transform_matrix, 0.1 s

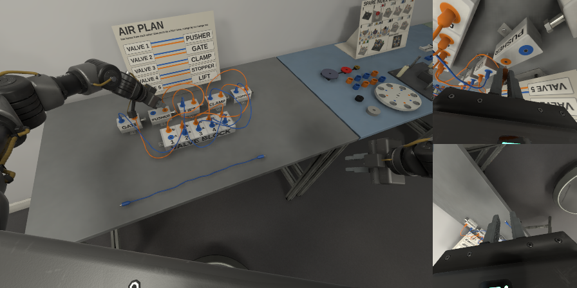R 471 -344 171, 41 28 -87, -89 -6 -45, 22. L 726 333 91, 49 -29 -82, 51 86 0, 11. Base. Camera 124 10 673, 59 8 -81, 14 -99 0
right matrix: 0.175 -0.893 0.414 0.471 -0.958 -0.057 0.283 -0.344 -0.229 -0.446 -0.865 0.171; gripper: 0.022
left matrix: -0.704 0.511 0.493 0.726 0.418 0.860 -0.293 0.333 -0.573 -0.001 -0.819 0.091; gripper: 0.011
base: 0.000 0.000 0.000

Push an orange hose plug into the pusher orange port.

right matrix: 0.175 -0.893 0.414 0.471 -0.957 -0.057 0.283 -0.344 -0.229 -0.446 -0.865 0.171
left matrix: -0.699 0.514 0.496 0.726 0.421 0.858 -0.296 0.332 -0.578 0.002 -0.816 0.088; gripper: 0.000
